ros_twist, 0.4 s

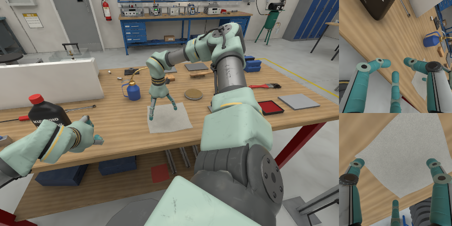R 436 -541 59, 0 0 -100, -91 41 0, 142, tips 0 -82 147, 71 41 147, -71 41 147. L 511 -215 121, 51 -50 -70, 44 -55 71, 31, tips 0 29 145, 18 -10 144, -18 -10 144. Camera 72 -75 535, 41 -64 -65, -84 -55 0

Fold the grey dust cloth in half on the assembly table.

right_twist: {linear: {x: -0.001, y: 0.000, z: -0.023}, angular: {x: 0.01, y: 0.01, z: 0.16}}
right_gripper: {position: 0.142}
right_thumb: {thumb_x: 0.000, thumb_y: 0.000, thumb_z: 0.000}
right_index: {index_x: 0.000, index_y: 0.000, index_z: 0.000}
right_middle: {middle_x: 0.000, middle_y: 0.000, middle_z: 0.000}
left_twist: {linear: {x: -0.003, y: -0.025, z: -0.007}, angular: {x: -0.13, y: -0.02, z: 0.05}}
left_gripper: {position: 0.043}
left_thumb: {thumb_x: 0.000, thumb_y: 0.006, thumb_z: 0.005}
left_index: {index_x: 0.024, index_y: -0.013, index_z: 0.009}
left_middle: {middle_x: -0.024, middle_y: -0.013, middle_z: 0.009}
